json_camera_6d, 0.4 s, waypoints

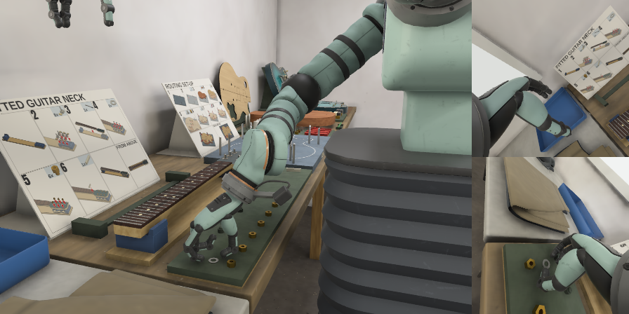R -40 174 667, 0 97 24, -94 8 -34, 16, tips 14 19 91, 14 59 92, 5 37 62. L -227 -208 598, 0 97 24, 94 8 -32, 70, tips 12 2 105, 18 -80 105, 3 -81 105. Base. Camera 329, 0 -97 -24
{"right": {"position": [-0.040, 0.174, 0.667], "rotation": [0.347, 0.221, -0.911, -0.938, 0.080, -0.338], "gripper": 0.016, "thumb": [0.014, 0.019, 0.091], "index": [0.014, 0.059, 0.092], "middle": [0.005, 0.037, 0.062]}, "left": {"position": [-0.227, -0.208, 0.598], "rotation": [0.335, -0.226, 0.915, 0.942, 0.083, -0.325], "gripper": 0.070, "thumb": [0.012, 0.002, 0.105], "index": [0.018, -0.080, 0.105], "middle": [0.003, -0.081, 0.105]}, "base": [0.000, 0.000, 0.000]}

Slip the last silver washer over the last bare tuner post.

{"right": {"position": [-0.040, 0.178, 0.668], "rotation": [0.348, 0.220, -0.911, -0.938, 0.081, -0.338], "gripper": 0.016, "thumb": [0.014, 0.019, 0.091], "index": [0.014, 0.059, 0.092], "middle": [0.005, 0.037, 0.062]}, "left": {"position": [-0.227, -0.208, 0.598], "rotation": [0.335, -0.226, 0.915, 0.942, 0.083, -0.325], "gripper": 0.070, "thumb": [0.012, 0.002, 0.105], "index": [0.017, -0.080, 0.105], "middle": [0.003, -0.081, 0.105]}, "base": [0.000, 0.000, 0.000]}
